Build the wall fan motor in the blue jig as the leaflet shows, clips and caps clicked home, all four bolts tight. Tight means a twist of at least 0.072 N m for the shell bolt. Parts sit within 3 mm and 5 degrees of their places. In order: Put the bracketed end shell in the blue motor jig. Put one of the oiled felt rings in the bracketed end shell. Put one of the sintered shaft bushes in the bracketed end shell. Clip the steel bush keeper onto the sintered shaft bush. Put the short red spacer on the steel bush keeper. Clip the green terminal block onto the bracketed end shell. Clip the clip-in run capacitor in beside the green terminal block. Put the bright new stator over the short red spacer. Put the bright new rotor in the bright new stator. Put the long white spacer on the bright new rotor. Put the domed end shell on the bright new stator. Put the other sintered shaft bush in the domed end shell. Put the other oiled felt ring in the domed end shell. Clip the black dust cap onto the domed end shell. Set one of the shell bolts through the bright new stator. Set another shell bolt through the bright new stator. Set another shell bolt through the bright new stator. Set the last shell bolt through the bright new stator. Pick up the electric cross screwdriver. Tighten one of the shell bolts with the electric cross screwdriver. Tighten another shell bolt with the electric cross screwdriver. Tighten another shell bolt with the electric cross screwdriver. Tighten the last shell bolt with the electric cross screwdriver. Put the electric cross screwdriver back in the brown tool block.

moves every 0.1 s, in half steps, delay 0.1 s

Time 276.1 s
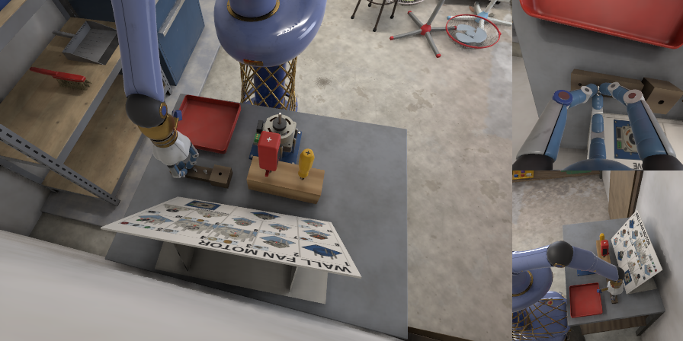C564 R441661334500600500584500445006t500491647i510506647m490506647e454538389

Ri496498498
hold
hold
R500484500
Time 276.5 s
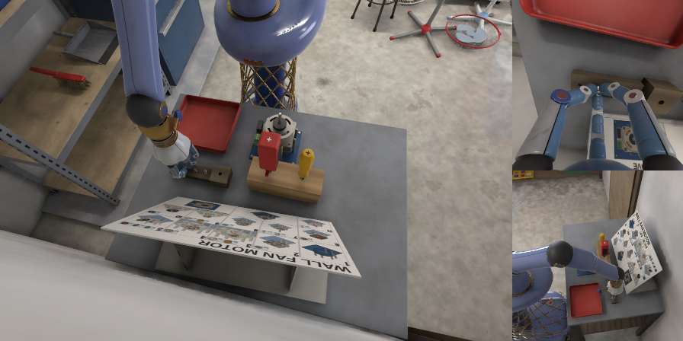C564 R441661334500600500584500445006t500490647i510506647m490505646e454538389

R500468500
R502466501
R500472500
R500484500
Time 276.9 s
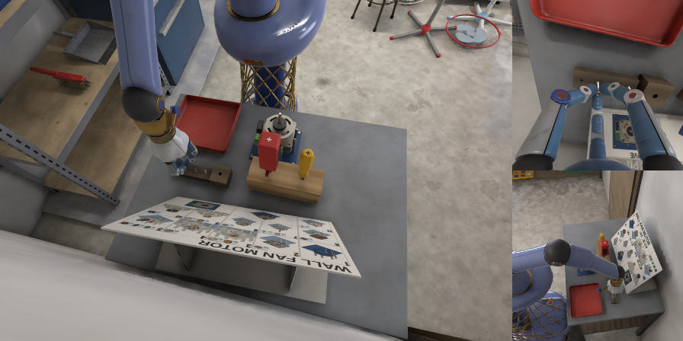C564 R441655334500600500584500445006t500490647i510506647m490505646e455535391

hold
hold
hold
hold
R510496507
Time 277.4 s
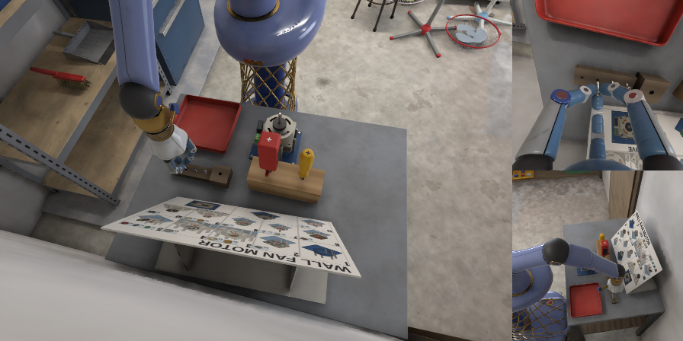C564 R441654334500600500584500445006t500490647i510506647m490505646e455534391

R522492514498504499500
R541486525498508499500
R560482533497510498500
R578478542496514495500
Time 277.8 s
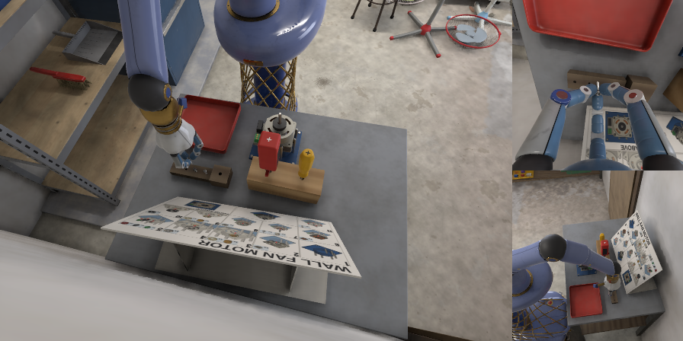C564 R449652339500600498581499441006t500490647i510506647m490505646e459528394

R586474547496518495500
R589472550494520494500
R589474550496522492500
R588474551496524492500
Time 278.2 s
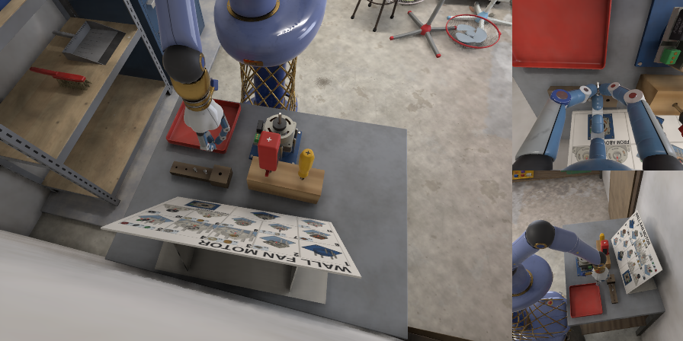C564 R468646349503600494571493430006t500490647i510506647m490505646e469517401

R589474550496524492500
R591476551496522492500
R589478550496520492500
R586480547497518493500
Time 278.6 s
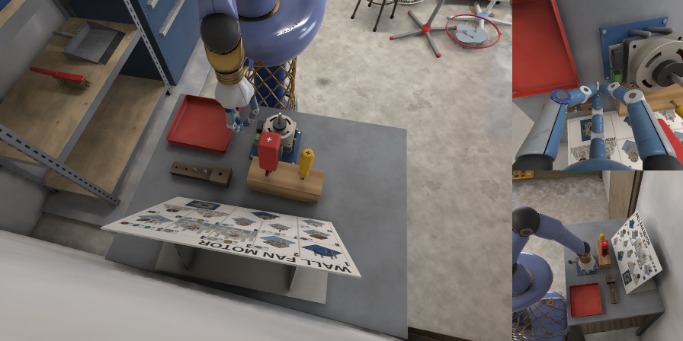C564 R487641359506599489559487420006t500490647i510506647m490505646e479509409

R578486545499514494500
R557498533501508496500
R536506519
R516506508
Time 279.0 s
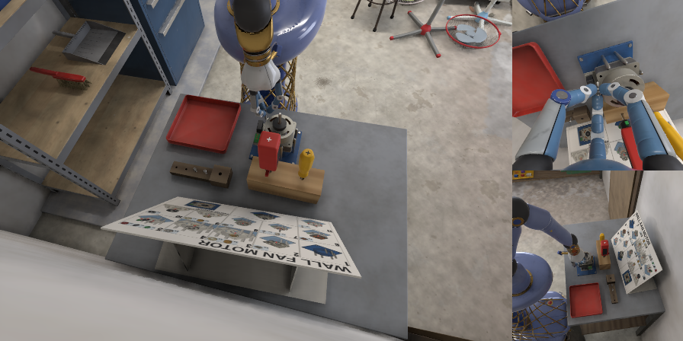C564 R499640366507599487552485416006t500490647i510506647m490505646e486506413

hold
hold
R500500500
hold
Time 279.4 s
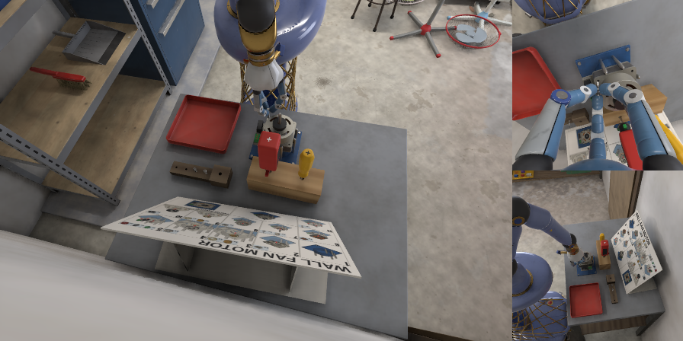C564 R500640366508599488553485416006t500490647i510506647m490505646e487506413

hold
Ri496498497m502498499
hold
R500500500498500499500
R501504498499500497500
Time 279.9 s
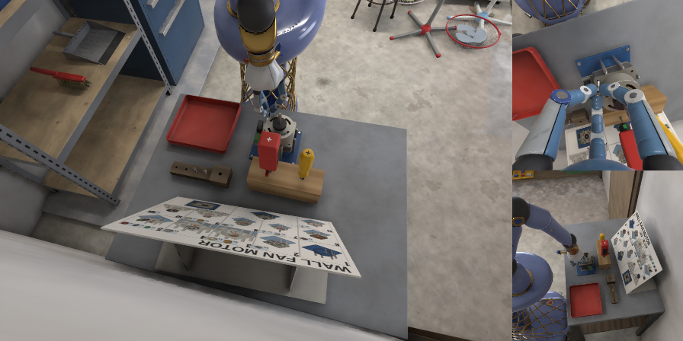C564 R500640366508599487553485416006t500490647i509506646m489505646e486506413

R501506498m504499498
R500506500501500498500
hold
R500502500
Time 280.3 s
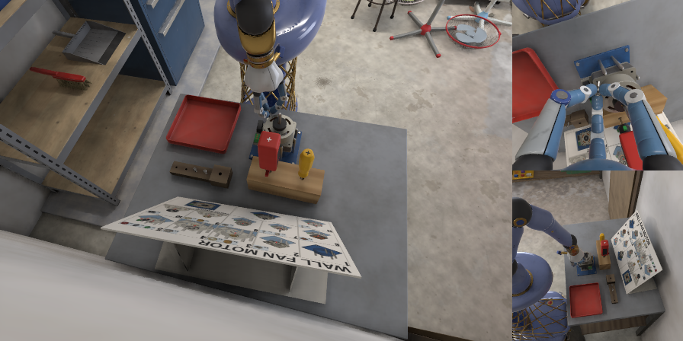C564 R500641366510599488552484416006t500490647i509506646m490505646e485507411

R500502500
R500502500
R500502500
hold
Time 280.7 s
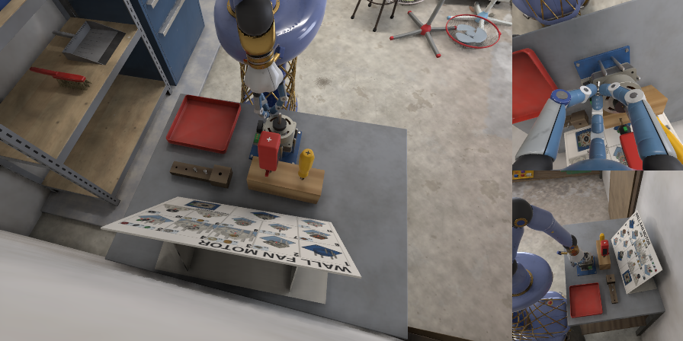C564 R500642366510599488552485416006t500490647i509506646m490505646e485507411

hold
hold
hold
R500498500
R500496500
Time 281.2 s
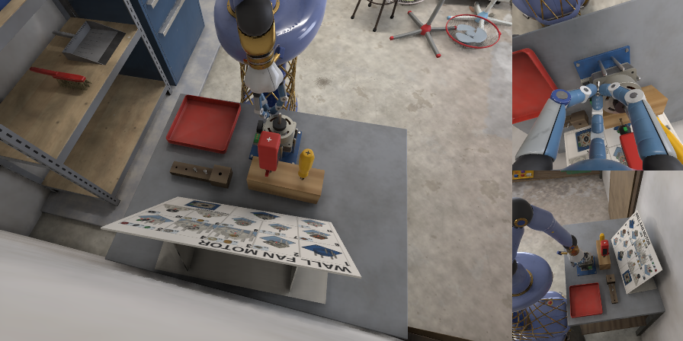C564 R500642366510599488552484416005t500490647i509506646m490505646e485507411

R500496500
hold
R500498500t500503498i497498499
hold
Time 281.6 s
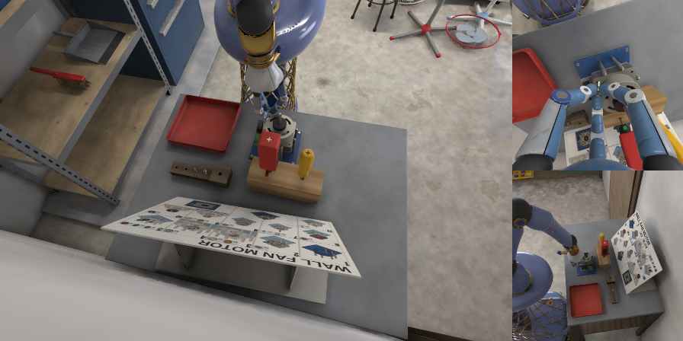C564 R500641366510599488552484416006t500490646i509506646m490505646e485507411

hold
hold
hold
hold
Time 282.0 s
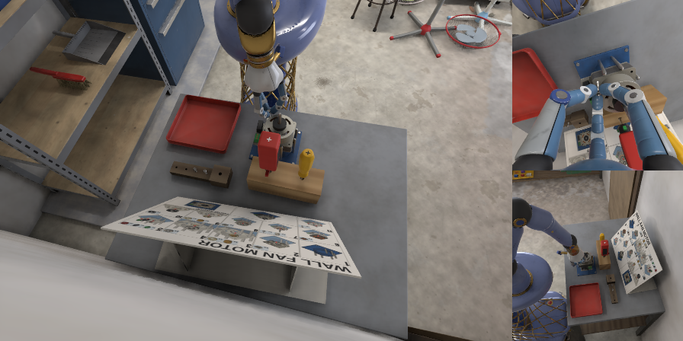C564 R500641366510599488552484416006t500491646i510506646m490506646e485507411

R500500500498500503500
R500500500495502504500
R500500500495502504500
R499500502497502505500
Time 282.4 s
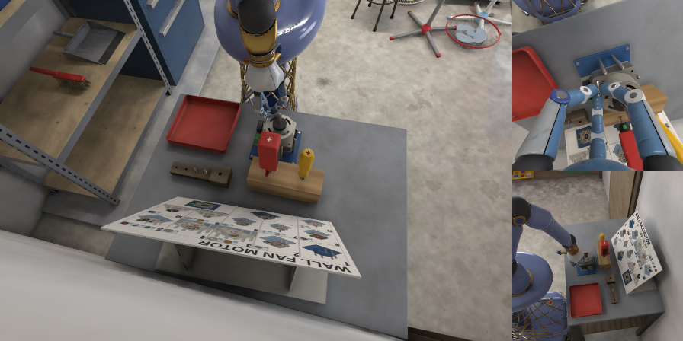C564 R500641366508599485552484416006t500491646i510506646m490506646e487507412

hold
hold
hold
hold
